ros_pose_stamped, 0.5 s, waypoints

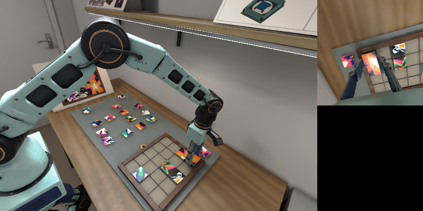R 549 -277 61, 0 0 -100, -100 -1 0, 48. Base. Camera 127 -456 598, 59 58 -56, 73 -69 6
pose: {position: {x: 0.5486, y: -0.2774, z: 0.0613}, orientation: {x: -0.711, y: 0.703, z: -0.001, w: 0.001}}
gripper: {position: 0.0477}
base: {forward: 0.0000, left: 0.0000, turn_left: 0.000}

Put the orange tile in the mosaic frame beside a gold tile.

pose: {position: {x: 0.5476, y: -0.2782, z: 0.0492}, orientation: {x: -0.711, y: 0.703, z: -0.001, w: 0.001}}
gripper: {position: 0.0398}
